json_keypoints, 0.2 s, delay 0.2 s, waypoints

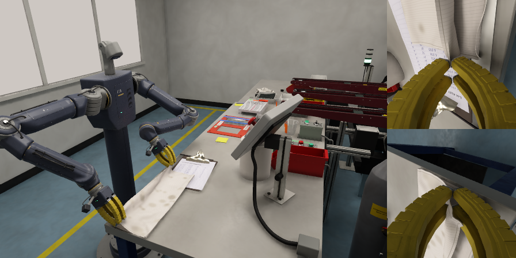R 403 -613 896, 63 -8 -77, -77 5 -64, 0. L 438 -132 903, 63 -8 -77, -77 7 -64, 2. Camera 973 -1339 1661, -29 88 -38, 95 31 -3
{"right": {"points": [327.6, -603.6, 988.9, 411.1, -613.9, 902.8, 395.7, -612.9, 890.1]}, "left": {"points": [362.7, -121.6, 995.1, 430.1, -130.8, 895.7, 446.7, -132.3, 909.4]}}

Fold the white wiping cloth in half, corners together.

{"right": {"points": [325.8, -603.1, 985.1, 409.4, -613.7, 899.1, 394.0, -612.8, 886.3]}, "left": {"points": [359.9, -121.7, 991.6, 426.7, -130.8, 891.6, 445.2, -132.4, 906.9]}}
